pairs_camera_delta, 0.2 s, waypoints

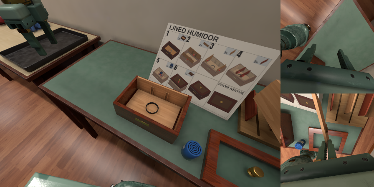R 395 47 272, 0 63 77, 99 11 -9, 6. L -317 -163 394, 0 64 77, 0 -77 64, 66. Base. Camera 471, 0 -64 -77

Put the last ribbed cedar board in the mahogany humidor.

R: position x=-50 y=+0 z=+0 rotation rx=-0.2 ry=-7.1 rz=-6.9 grip=-6 | L: position x=+0 y=+0 z=+1 rotation rx=+0.3 ry=-0.4 rz=-0.4 | base forward=+0 left=+0 turn_left=+0.0
